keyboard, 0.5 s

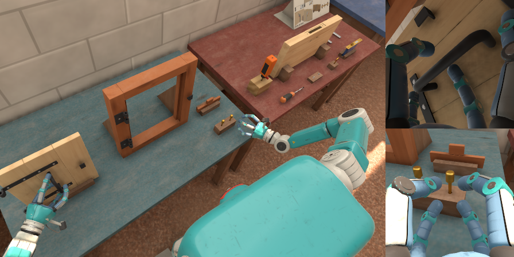R 344 990 714, -78 15 61, 51 70 50, 29, tips 0 -21 123, 21 0 123, 0 21 123, -21 0 123. L -367 902 333, 21 0 98, 0 100 0, 126, tips 0 74 123, 31 0 123, 0 -73 123, -5 0 122. Camera 1078, 9 83 55, 99 -11 0

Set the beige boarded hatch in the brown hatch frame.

R> x1 L> d3 f1 w12
